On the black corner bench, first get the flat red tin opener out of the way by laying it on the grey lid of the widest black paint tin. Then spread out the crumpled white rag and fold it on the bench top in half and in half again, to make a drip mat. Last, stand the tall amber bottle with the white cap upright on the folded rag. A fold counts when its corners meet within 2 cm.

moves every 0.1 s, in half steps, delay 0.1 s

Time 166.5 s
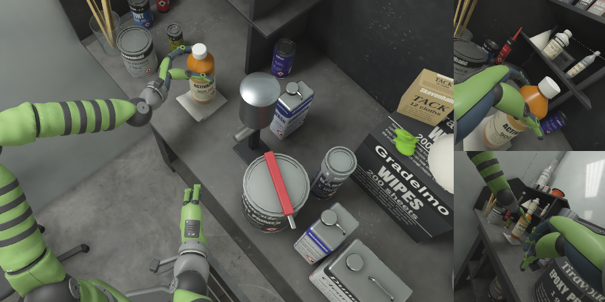C567 R481751319502582558503442582024t515522647i523561643m506561643e508661195 L484744420588531536538500408086t514511644i523411645m506410645e371688332

hold
hold
hold
hold
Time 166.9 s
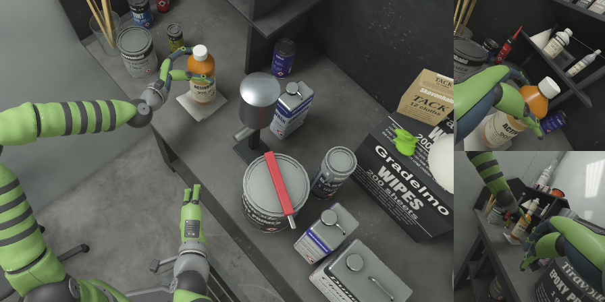C567 R481751319502582558503442582024t515522647i523561643m506561643e508661195 L484744420588531536538500407086t514511644i523411645m506410645e371688332

L499498498
L499502496t505464505
L499506496
L499508496
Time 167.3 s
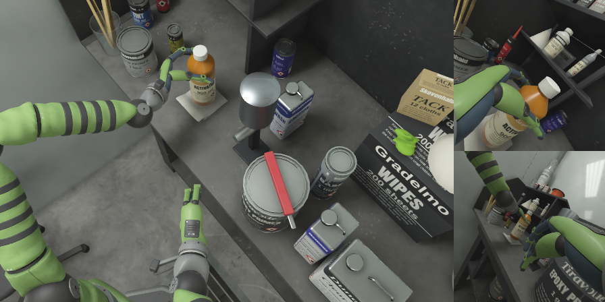C567 R481751319502582558503442582024t515522647i523561643m506561643e508661195 L484745420588531536538500407086t514511644i523411645m506410645e371688332

L499508496
L499508496
L499506496
L499506498
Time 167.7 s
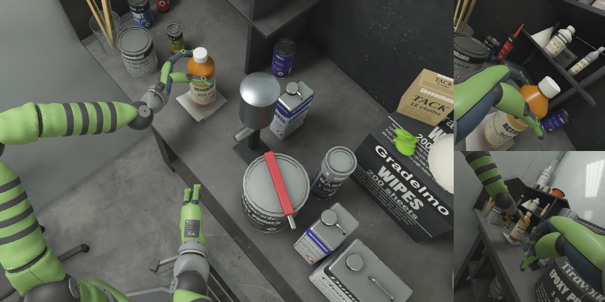C567 R481751319502582558503442582024t515522647i523561643m506561643e508661195 L484748420588531536538500407086t515511644i523411644m506409645e371691334

L499506498
L499506498
L499508496t503463506m500520495
L499510496
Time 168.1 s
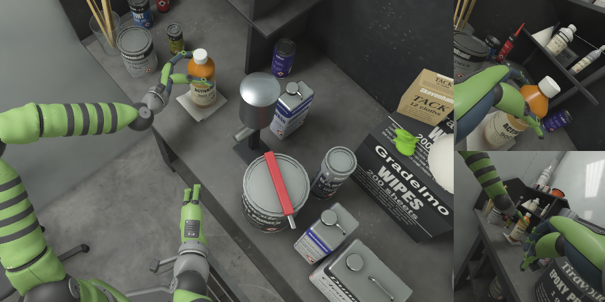C567 R481751319502582558503442582024t515522647i523561643m506561643e508661195 L484749420588531536538500407086t516511644i523411644m506410645e370692335

L499494498
Lt501465504i498529494
L500494498
hold
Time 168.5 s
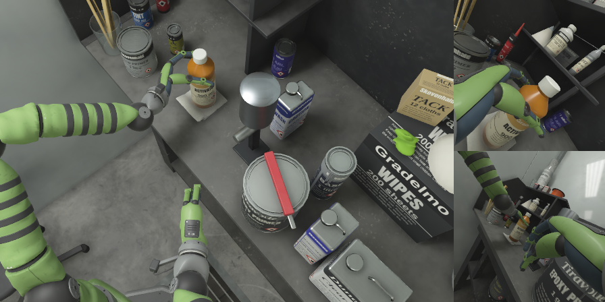C567 R481751319502582558503442582024t515522647i523561643m506561643e508661196 L484750420588531536538500407085t516510645i523410644m506409645e370692335

hold
Lt501462505
L499494496
hold
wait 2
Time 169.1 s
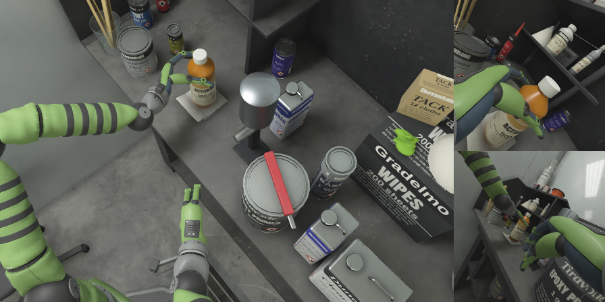C567 R481751319502582558503442582024t515522647i523561643m506561643e508661196 L484749420588531536538500407086t515511644i523410644m506409645e370692335

hold
L500498498t501482506i499515499m500511498
L500500498t501500500i500500501m500501500
Lt500503501i500499500m500499500
Lt500504498i500498500m500498500
Lt500498500i500497500m500497500
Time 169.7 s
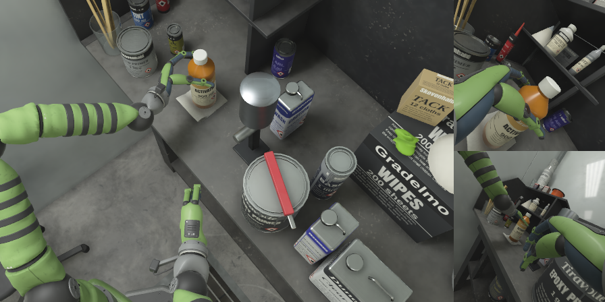C567 R481751319502582558503442582024t515522647i523561643m506561643e508661196 L484749420588531536538500407088t515512645i523410645m506409645e370692335

Lt500503498i500496500m500496500
Lt500508498i500489499m500490499
Lt500515496i500485499m500486499
Lt500516495i500487500m500487500
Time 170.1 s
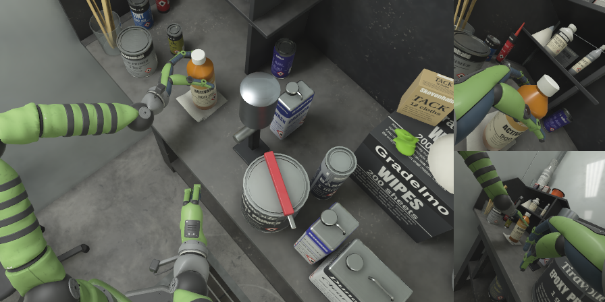C567 R481751319502582558503442582024t515522647i523561643m506561643e508661196 L484750420588531536538500407104t515519643i523401644m506401644e370692335

Lt501513495i500493500m500493500
Lt500502499
Lt500496502
hold
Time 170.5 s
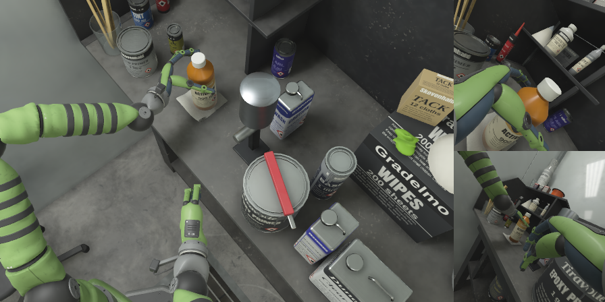C567 R481751319502582558503442582024t515522647i523561643m506561643e508661196 L484750420588531536538500407118t515533638i524391644m506391644e370692335

hold
hold
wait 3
L495496495
L488494491
